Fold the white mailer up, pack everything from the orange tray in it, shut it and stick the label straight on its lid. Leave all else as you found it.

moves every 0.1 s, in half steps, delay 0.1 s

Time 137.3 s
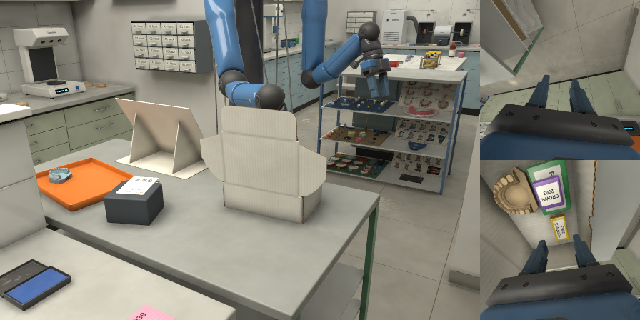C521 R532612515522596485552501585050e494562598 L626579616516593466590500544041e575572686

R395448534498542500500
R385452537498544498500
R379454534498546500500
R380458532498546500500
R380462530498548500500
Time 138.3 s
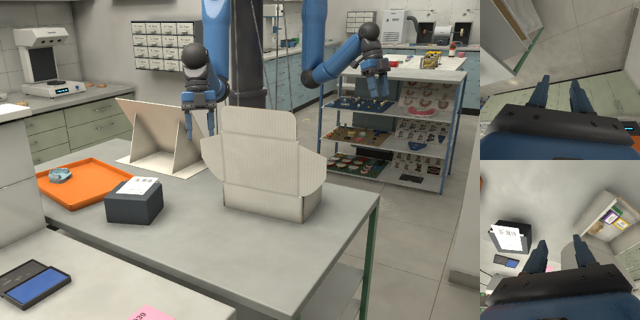C521 R468587530503595470599502517050e478569617 L626579616516593466590500544041e575572686

R368478489504550501500
R372484488504550501500
R372488490504548501500
R365488493504550501500
R363490499504552501500
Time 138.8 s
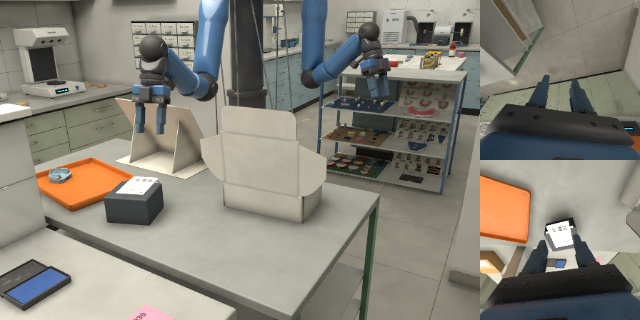C521 R432582527491596475596501471050e468566607 L626579616516593466590500544041e575572686

R366496505502554500500
R371504512502554500500
R371510522502556500500
R374518531502560502500
R378526540500560502500
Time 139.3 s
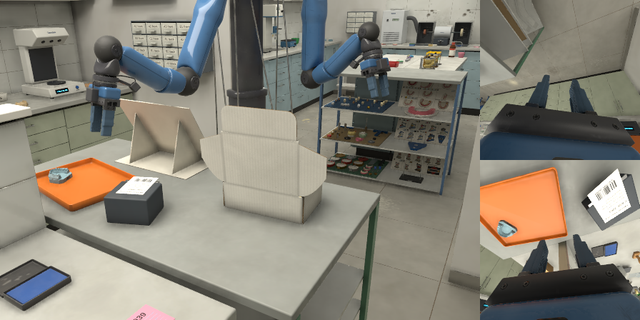C521 R396583531481597485568502427050e453559599 L626579616516593466590500544041e575572686

R387534549500560500500
R393542560500560500500
R398546569498558502500
R401548574498558502500
R401552578498558502500
